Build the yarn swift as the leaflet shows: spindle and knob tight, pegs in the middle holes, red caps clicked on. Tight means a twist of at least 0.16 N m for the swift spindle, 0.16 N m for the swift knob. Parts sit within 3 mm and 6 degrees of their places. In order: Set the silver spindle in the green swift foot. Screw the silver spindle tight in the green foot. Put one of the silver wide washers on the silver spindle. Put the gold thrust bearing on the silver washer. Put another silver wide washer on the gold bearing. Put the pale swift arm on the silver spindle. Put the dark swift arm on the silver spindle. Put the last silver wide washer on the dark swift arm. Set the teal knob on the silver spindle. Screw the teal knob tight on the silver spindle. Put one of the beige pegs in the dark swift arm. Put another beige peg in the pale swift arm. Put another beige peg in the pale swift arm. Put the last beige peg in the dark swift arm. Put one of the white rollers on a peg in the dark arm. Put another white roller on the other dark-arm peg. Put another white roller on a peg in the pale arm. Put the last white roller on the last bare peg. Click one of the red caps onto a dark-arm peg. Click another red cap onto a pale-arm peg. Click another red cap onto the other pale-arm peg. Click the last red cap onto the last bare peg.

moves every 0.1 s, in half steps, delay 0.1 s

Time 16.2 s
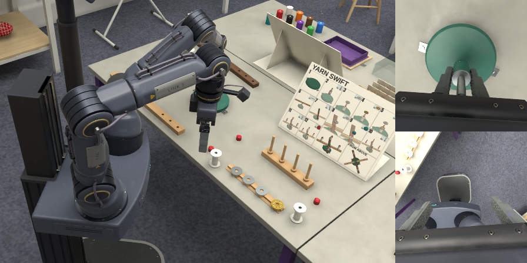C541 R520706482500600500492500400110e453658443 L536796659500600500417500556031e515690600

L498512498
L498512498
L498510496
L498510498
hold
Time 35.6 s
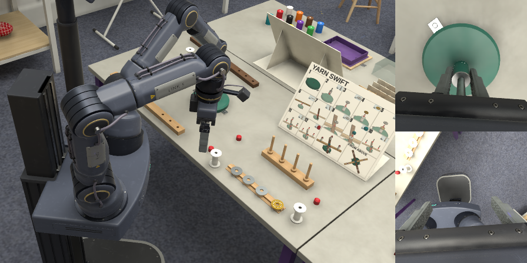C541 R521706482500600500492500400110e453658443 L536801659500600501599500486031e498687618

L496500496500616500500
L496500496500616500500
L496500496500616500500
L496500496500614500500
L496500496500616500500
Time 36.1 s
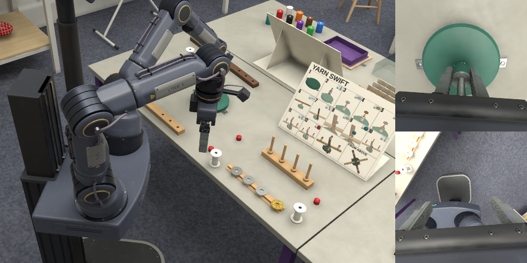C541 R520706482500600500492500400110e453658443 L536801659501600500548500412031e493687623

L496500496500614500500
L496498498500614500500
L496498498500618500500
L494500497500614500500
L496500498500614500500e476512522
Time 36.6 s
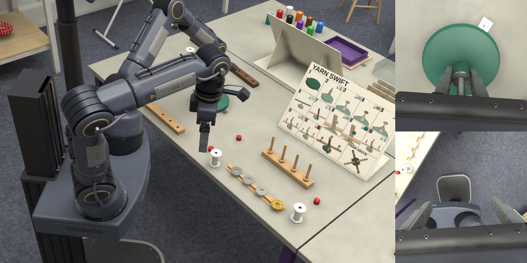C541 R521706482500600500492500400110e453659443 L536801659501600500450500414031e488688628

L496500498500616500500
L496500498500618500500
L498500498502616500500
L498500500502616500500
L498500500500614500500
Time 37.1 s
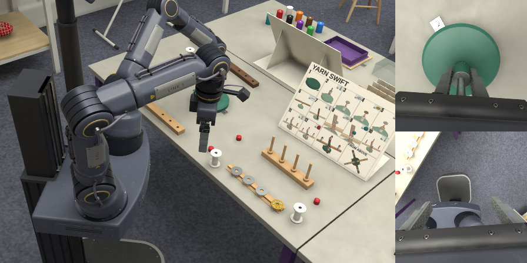C541 R520706482500600500492500400110e453659443 L536801658500600499400500508031e481692633

L498500500500614500500
L498500500500606500514
L498500500500568500511
L500500498500530500500
hold
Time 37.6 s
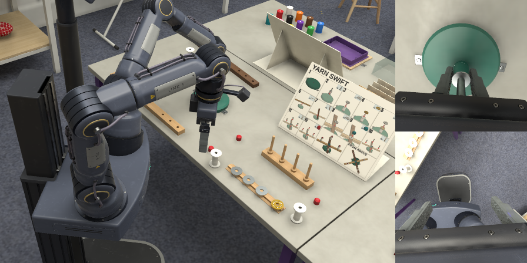C541 R520706482500600500492500400110e453659443 L536801658499600500438500578036e478695637

L498498498
hold
hold
hold
L498498498502454498500
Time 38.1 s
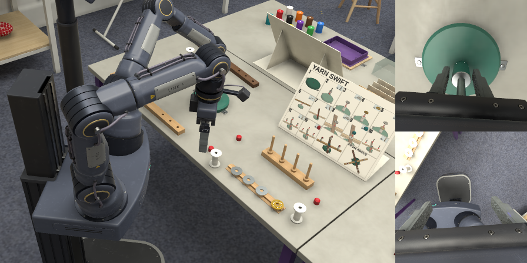C541 R520706482500600500492500400110e453659443 L536801658499600500438500578042e478694637

L498498498502410498500
L500496498500388500500
L500496498498384500500e517492488
L498496500500384500500
L496498498500384500500
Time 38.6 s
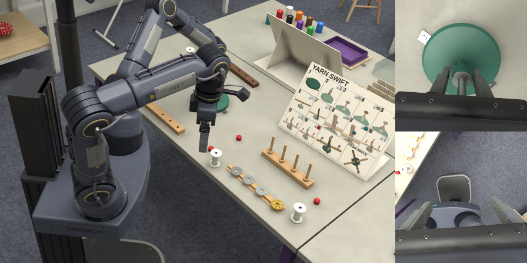C541 R521706482500600500492500400110e453659443 L536801659500600499400500509042e482691633

L498498498500382500500
L498498498500384500500
L498498500500386500500
L498498498500384500500
L498498498500382500500
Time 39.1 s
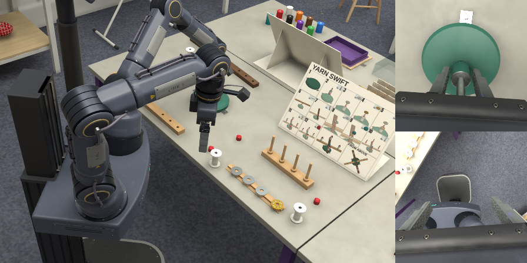C541 R520706482500600500492500400110e453659443 L536801659500600500441500420042e487689628

L498498498500386500500
L496500500500384500500
L496498498500386500500
L498498498500384500500
L500498498500384500500
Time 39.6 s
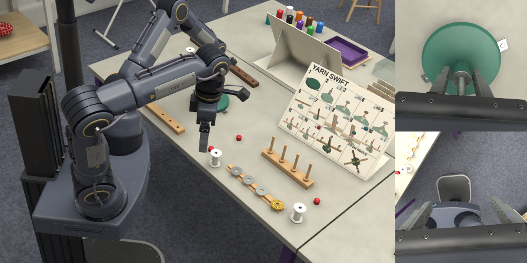C541 R520706482500600500492500400110e453659443 L536801659500600500528500404042e492687624

L500498498500384500500
L498498498500386500500
L498498498500384500500e520500484
L498500498500382500500
L498498498500382500500
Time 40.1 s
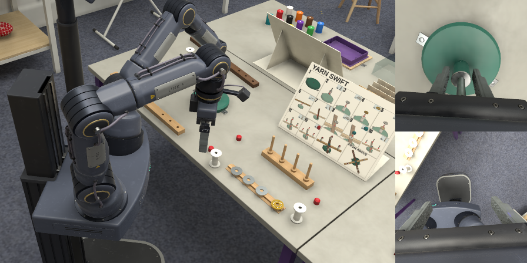C541 R521706482500600500492500400110e453659443 L536801659500600500599500484042e499687618

L498498500500384500500
L498496500500386500500
L498498500500386500500
L498498498500384500500
L498498498500386500500
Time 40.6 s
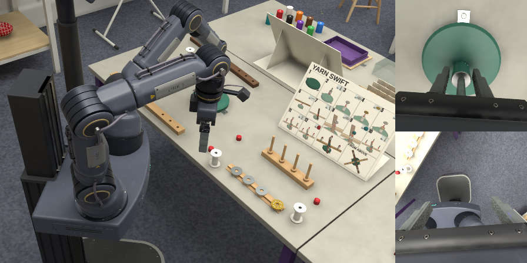C541 R520706482500600500492500400110e453659443 L536801659500600500565500576042e506688612

L498496498502384500500
L498496500502384500500
L498498498500386500500
L498498498500384500500
L498498498500384500500
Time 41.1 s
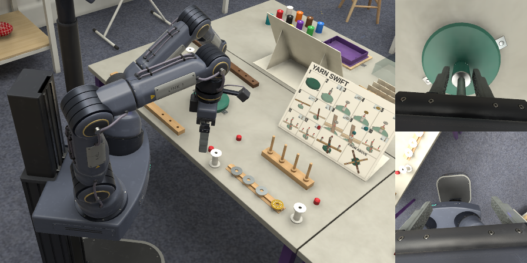C541 R520706482500600500492500400110e453659443 L536801658500600500478500598042e511690606

L496496498500392500500
L498498498502428500500
L498498498
L498498500500496500500
L496498500500500498460
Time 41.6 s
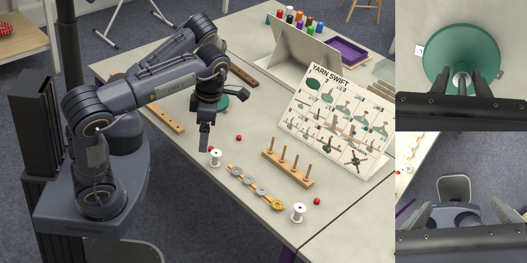C541 R521706482500600500492500400110e453659443 L536801658499600500419499558042e516693601

L498498500500500498460
L498498498500500500460
L498498498500500500465
L498498498
hold
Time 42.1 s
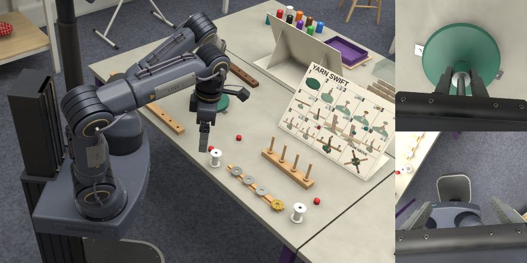C541 R520706482500600500492500400110e453659443 L536801658500600500419500558031e516692601

hold
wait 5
L498498498500546500500
L498498498500592500500
L498498498500616500500
L498498498500614500500
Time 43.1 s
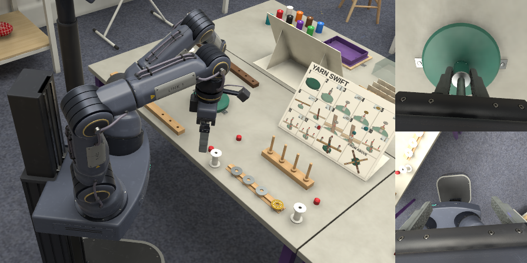C541 R520706482500600500492500400110e453659443 L536801658500600500449500586031e514691603

L498498498500614500500
L498498498500614500500
L498498498500616500500
L498498498500618500500
L498498498502616500500
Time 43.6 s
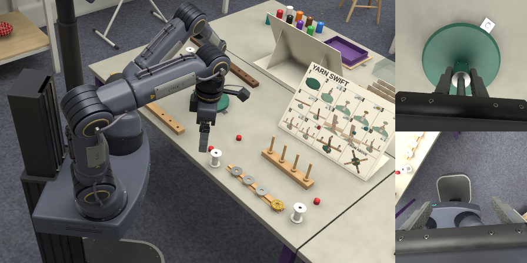C541 R520706482500600500492500400110e453659443 L536801659500600500555500584031e506688611

L498498496502616500500
L498498496500616500500
L498498496500616500500
L498500496500616500500
L498500496500618500500
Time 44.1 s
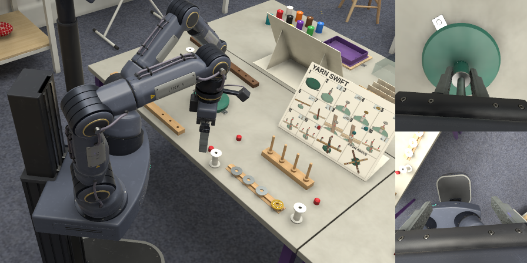C541 R520706482500600500492500400110e453659443 L536801659500600500600500496031e500687617

L496500496500616500500
L496500496500616500500e469502527
L494500495500614500500
L494500495500618500500
L494500495500614500500
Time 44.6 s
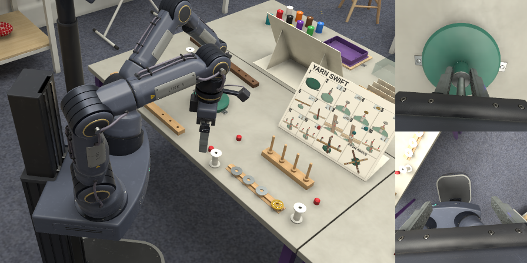C541 R521706482500600500492500400110e453659443 L536801659500600500547500412031e493687623

L494500495500614500500
L494500495500616500500
L494500495500616500500
L494500495500614500500
L494500497500618500500
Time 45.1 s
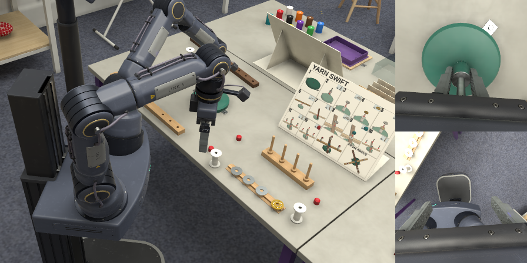C541 R521706482500600500492500400110e453659443 L536801659500600500451500413031e487689628

L496500498500618500500
L496500498500614500500
L496500498500616500500
L498500498500616500500
L498500498500616500500
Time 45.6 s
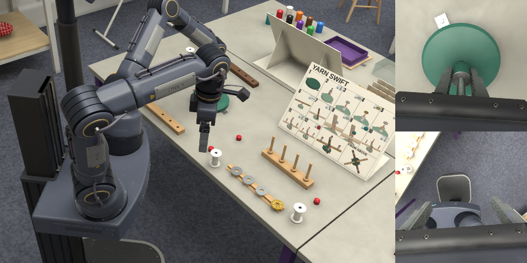C541 R520706482500600500492500400110e453659443 L536801658500600500400500496031e482691633

L498498500500620500500
L498498500500622500500
L500500500500614500500
L498500498500576500500
hold
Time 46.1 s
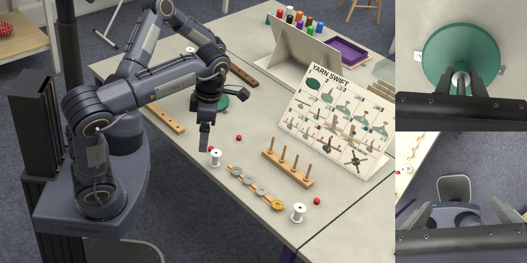C541 R520706482500600500492500400110e453659443 L536801659500600500435500576032e478695637

hold
hold
L498500498500504500521
hold
hold
hold
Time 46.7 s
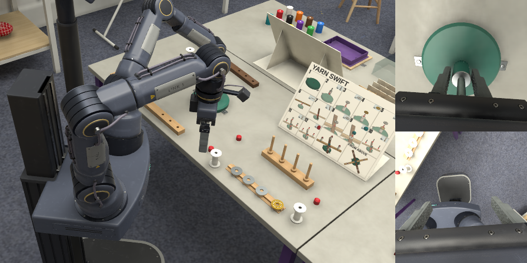C541 R521706482500600500492500400110e453659443 L536802658500600500438500578052e478695637

hold
hold
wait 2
R487500473 L498472498
R475502445 L498444496
R464506416 L500414496
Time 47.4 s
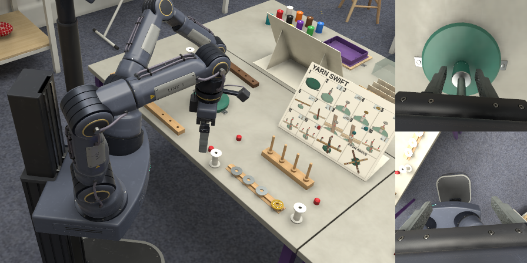C541 R519706479500600500492500400110e449659441 L536798659500600500438500578052e477692635

R461510402 L503400492
R464512392 L511400473500490500500
R468510392 L515416445500478500505e489456465
R468510392 L524452414500470500500
R468510394 L530486394500466500500
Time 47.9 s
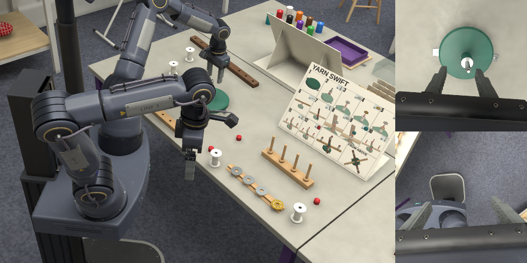C541 R511708454500600501492501400110e433661439 L539776651500600500431500572052e474680627

R464512392 L535508385500466500500
R464512392 L535514389500466500500
R461510390 L535520391498466500500
R462506396 L535520393498466500500
R468504415 L535520389500466500500
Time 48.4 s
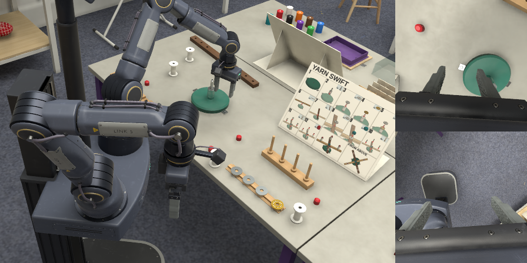C541 R502711426500600501492501400110e425662440 L548779623500600500412500548057e483679621

R478502438 L533518385500466500500
R489502465 L533516387500466500500
R495500487 L535514391500466498500
L537516391500466498500
L539518387500466500500
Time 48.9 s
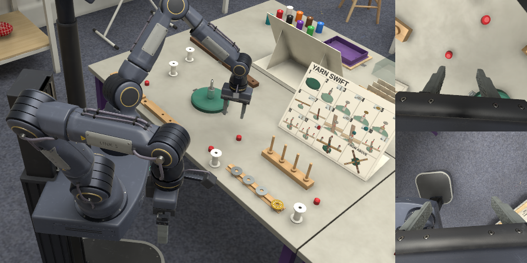C541 R499712415500600500492500400110e425661441 L558784595500600500402500520057e497681612

L537516389498466500500e562524458
L531516392500466500500e557522455
L531518392500466498500
L533518391500466500500
L537516393498466500500
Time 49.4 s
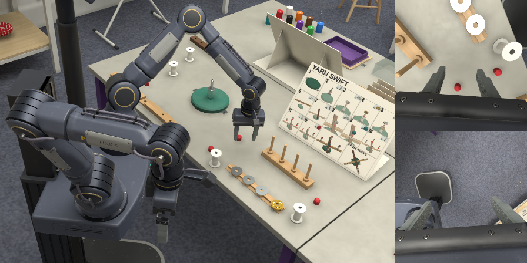C541 R499712415500600500492500400110e425661441 L566788569500600500400500493057e510686602

L537516391498466498500
L537516393500468498500
L537514393500468500500
L538518399500468500500
L533522411500470498500
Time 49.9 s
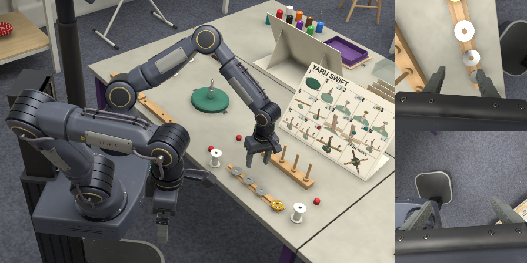C541 R499712415500600500492500400110e425661441 L576793541500600500407500464057e523694582

L520532438500478498500
L507534471498488498500
L501524494
hold
L498500502500500500500
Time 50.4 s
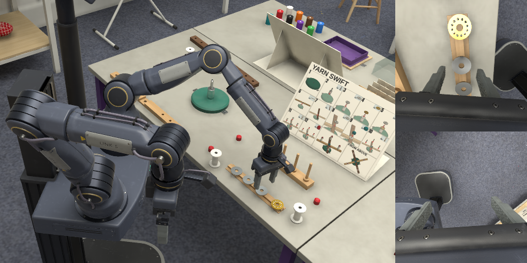C541 R499712415500600500492500400110e425662441 L581800527500600500414500449057e529701570

hold
hold
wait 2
R498498504 L500498504
hold
R496496504
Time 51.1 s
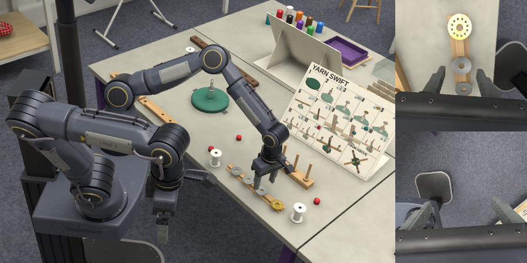C541 R499712415500600500492500400110e425661441 L581800527500600500414500449057e529701570

L498500502
R498498502
hold
L496510502
L494532503
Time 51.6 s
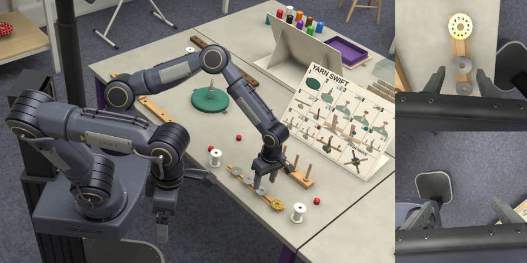C541 R499712416500600500492500400110e425662441 L581801527500600500414500449057e529702570

L492544503
L494540501
L498524500
L498512502
hold
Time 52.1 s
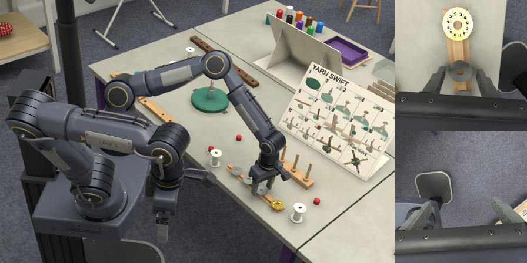C541 R499712416500600500492500400110e425662441 L580809528500600500414500449057e531706569

L498498502
L500496500500500500493
hold
hold
L498500502
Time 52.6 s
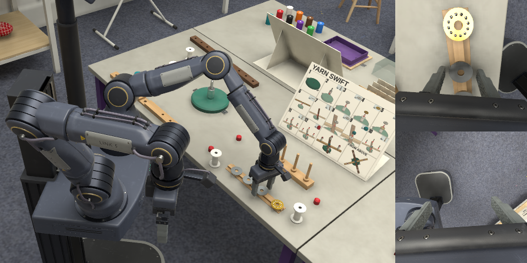C541 R499712416500600500492500400110e425662441 L580809528500600500414500449052e531706569

L498500502500500500493
hold
L498498502500500500493
hold
hold
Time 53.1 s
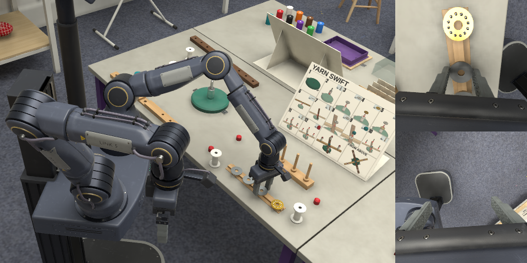C541 R499712416500600500492500400110e425662441 L580810528500600500414500449042e531706569

hold
L498498502500500500493
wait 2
L498476504500498500500
L493454511500496500500
L482438536500494498500
L470438565500490500500e466444561
L465448591498488500500e461446575
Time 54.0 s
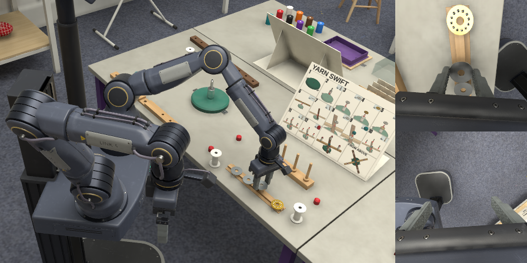C541 R499712415500600500492500400110e425662441 L578801532501600501416501446042e526697576

L464462603500488502500
L463472611500488502500
L461478615500488500500
L461478615500488500500
L461474613500488500500
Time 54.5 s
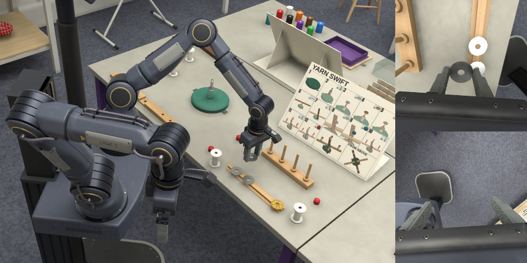C541 R499712416500600500492500400110e425662441 L570793556500600500421500438042e517687590

L465476611500488500500
L465480611500488500500
L465480611502488502500
L463478611502488502500
L466484605500488500500
